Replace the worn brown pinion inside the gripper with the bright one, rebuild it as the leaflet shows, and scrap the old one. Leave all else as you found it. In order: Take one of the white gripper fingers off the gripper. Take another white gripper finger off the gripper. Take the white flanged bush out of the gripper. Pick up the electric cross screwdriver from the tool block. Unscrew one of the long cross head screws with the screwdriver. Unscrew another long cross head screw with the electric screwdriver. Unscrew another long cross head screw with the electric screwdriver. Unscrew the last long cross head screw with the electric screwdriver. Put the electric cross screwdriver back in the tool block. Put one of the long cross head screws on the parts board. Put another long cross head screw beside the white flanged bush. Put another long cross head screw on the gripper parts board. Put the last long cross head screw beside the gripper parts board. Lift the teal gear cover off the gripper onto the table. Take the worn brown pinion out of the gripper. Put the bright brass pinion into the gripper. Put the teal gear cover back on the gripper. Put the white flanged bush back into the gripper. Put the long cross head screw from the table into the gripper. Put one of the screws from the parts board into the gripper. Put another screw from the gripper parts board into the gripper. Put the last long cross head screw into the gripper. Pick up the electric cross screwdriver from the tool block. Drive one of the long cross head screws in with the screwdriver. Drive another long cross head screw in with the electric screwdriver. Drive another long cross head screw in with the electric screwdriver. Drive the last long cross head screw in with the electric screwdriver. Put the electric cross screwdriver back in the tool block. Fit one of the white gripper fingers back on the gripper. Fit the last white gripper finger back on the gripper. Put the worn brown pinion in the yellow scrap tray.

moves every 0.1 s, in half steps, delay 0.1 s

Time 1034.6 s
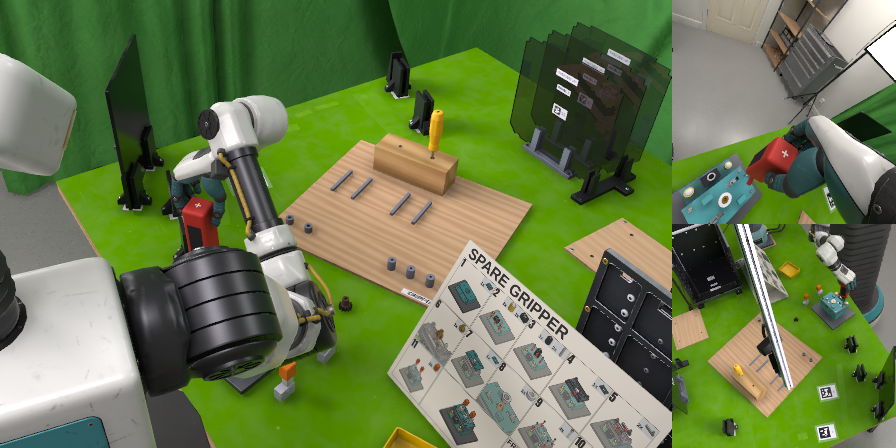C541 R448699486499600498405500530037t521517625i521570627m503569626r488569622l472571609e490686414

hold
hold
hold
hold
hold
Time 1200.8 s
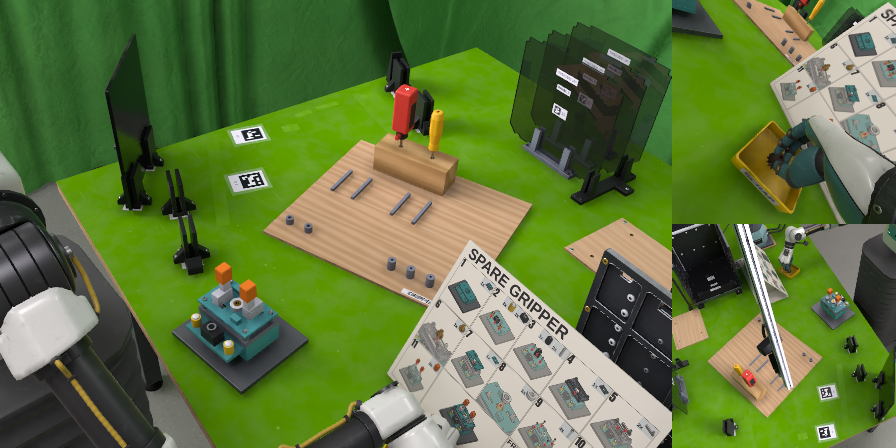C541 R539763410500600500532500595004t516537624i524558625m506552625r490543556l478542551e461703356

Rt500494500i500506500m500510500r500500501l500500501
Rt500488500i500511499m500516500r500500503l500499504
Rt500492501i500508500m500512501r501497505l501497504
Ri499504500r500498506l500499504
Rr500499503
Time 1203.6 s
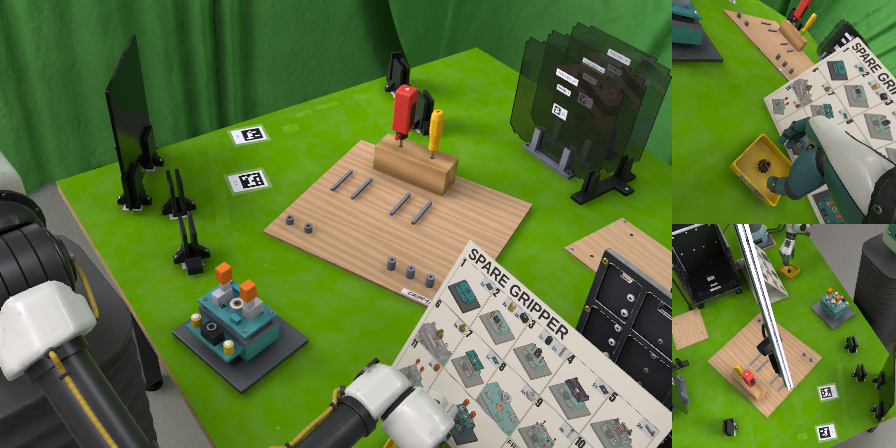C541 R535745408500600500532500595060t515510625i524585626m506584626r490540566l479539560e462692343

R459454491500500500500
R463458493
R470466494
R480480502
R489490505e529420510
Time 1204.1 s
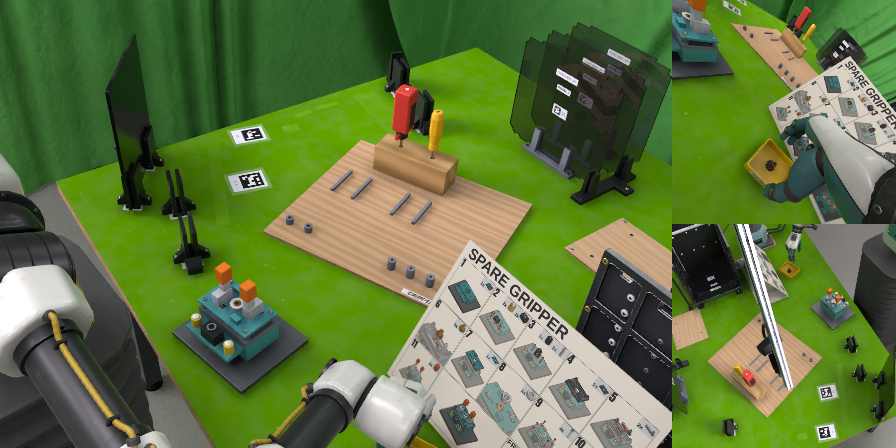C541 R526736405500600500531500595071t515504625i524589625m506589625r490540566l479539560e468660329

Re513468508
hold
hold
hold
hold
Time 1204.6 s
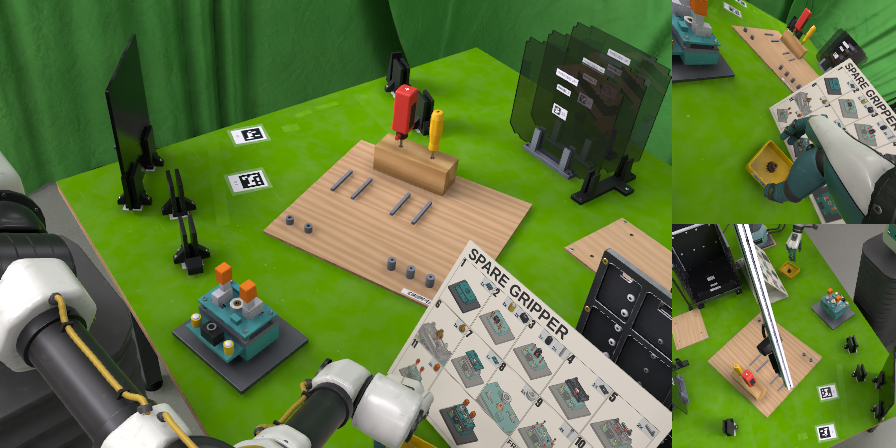C541 R525735406500600500532500595071t515504625i524589625m506589625r490540566l479539560e471649330

hold
hold
hold
hold
hold
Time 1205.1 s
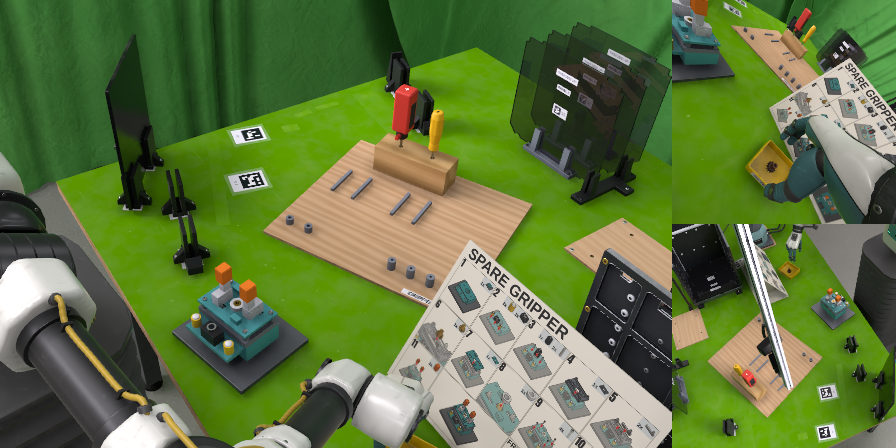C541 R525735406500600500532500595071t515504625i524589625m506589625r490540566l479539560e471649330

done
